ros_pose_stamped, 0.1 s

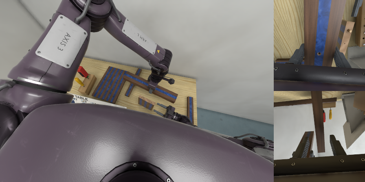R 332 -86 108, 25 97 0, -97 25 -1, 50. L 430 -20 216, -1 0 -100, -97 25 1, 64. Base. Camera 115 13 789, 42 11 -90, 25 -97 0
right_pose: {position: {x: 0.3320, y: -0.0865, z: 0.1077}, orientation: {x: -0.435, y: 0.557, z: 0.432, w: 0.560}}
right_gripper: {position: 0.0497}
left_pose: {position: {x: 0.4296, y: -0.0195, z: 0.2164}, orientation: {x: 0.613, y: -0.790, z: -0.002, w: 0.002}}
left_gripper: {position: 0.0637}
base: {forward: 0.0000, left: 0.0000, turn_left: 0.000}

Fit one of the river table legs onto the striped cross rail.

right_pose: {position: {x: 0.3373, y: -0.0604, z: 0.1090}, orientation: {x: -0.434, y: 0.560, z: 0.434, w: 0.557}}
left_pose: {position: {x: 0.4296, y: -0.0195, z: 0.2177}, orientation: {x: 0.613, y: -0.790, z: -0.003, w: 0.000}}
left_gripper: {position: 0.0539}
base: {forward: 0.0001, left: -0.0001, turn_left: 0.000}
